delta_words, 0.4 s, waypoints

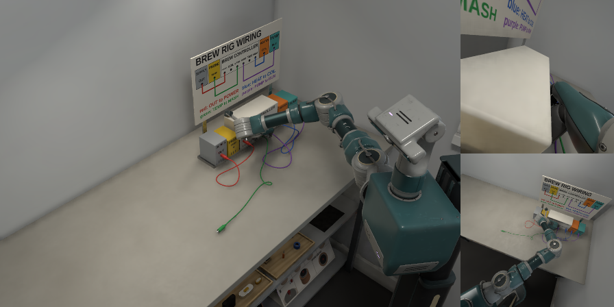R 109 1123 1548, 4 92 38, 70 -29 65, 0, tips 16 36 105, 19 57 107, 6 45 63, -10 43 56, -22 41 51. Base. Camera 1161, -1 62 79, 100 1 0

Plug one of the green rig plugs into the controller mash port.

R left 6 down 1 away 5 tipaway 0 open 1t504519488i505480486m500500500r500500500l500500500 B500500500
